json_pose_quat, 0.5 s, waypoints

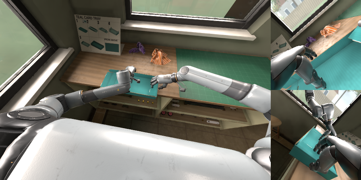R 493 -80 851, 1 25 -97, 3 97 25, 40, tips 17 18 123, 26 75 124, 6 75 125, -15 75 121. L 569 114 845, 22 -1 -98, -98 3 -22, 86, tips 17 5 124, 28 -98 125, 6 -98 125, -17 -98 121. Base. Head 10 60. Camera 115 12 1423, 49 9 -87, 17 -98 0
{"right": {"position": [0.493, -0.080, 0.851], "rotation": [0.002, 0.016, 0.992, 0.126], "gripper": 0.040, "thumb": [0.017, 0.018, 0.123], "index": [0.026, 0.075, 0.124], "middle": [0.006, 0.075, 0.125], "ring": [-0.015, 0.075, 0.121]}, "left": {"position": [0.569, 0.114, 0.845], "rotation": [0.075, -0.690, 0.715, -0.078], "gripper": 0.086, "thumb": [0.017, 0.005, 0.124], "index": [0.028, -0.098, 0.125], "middle": [0.006, -0.098, 0.125], "ring": [-0.017, -0.098, 0.121]}, "base": [0.000, 0.000, 0.000], "head": [0.175, 1.048]}

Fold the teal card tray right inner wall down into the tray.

{"right": {"position": [0.494, -0.080, 0.849], "rotation": [0.001, 0.016, 0.992, 0.124], "thumb": [0.016, 0.018, 0.123], "index": [0.026, 0.075, 0.125], "middle": [0.006, 0.076, 0.125]}, "left": {"position": [0.571, 0.113, 0.833], "rotation": [0.087, -0.689, 0.714, -0.093], "gripper": 0.085}, "base": [0.000, 0.000, -0.001], "head": [0.172, 1.046]}
